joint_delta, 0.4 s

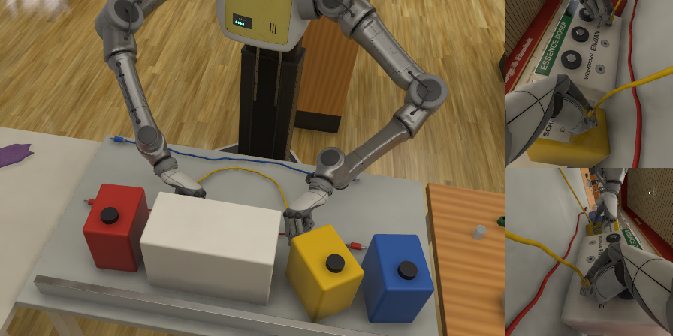R joints 91 26 -112 62 -146 -12 -155, 771 56 56, 64 21 -74, -11 98 18, 4, tips 16 35 134, 18 61 136, 7 49 68, -11 47 60. L joints 38 65 -67 95 -23 -28 65, 727 349 57, 63 29 -72, -69 64 -34, 4, tips 16 -36 135, 17 -63 135, 7 -49 68, -12 -47 60. Torso joints 764. Base. Camera 1415 420 1076, -65 -20 -74, -34 94 5

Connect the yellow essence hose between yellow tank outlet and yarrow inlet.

R500492496482497492507496t505537483i506466482m500500499r500500500 L501496506475501520501496t504462482i507535481m500500500r500500499 B500500500
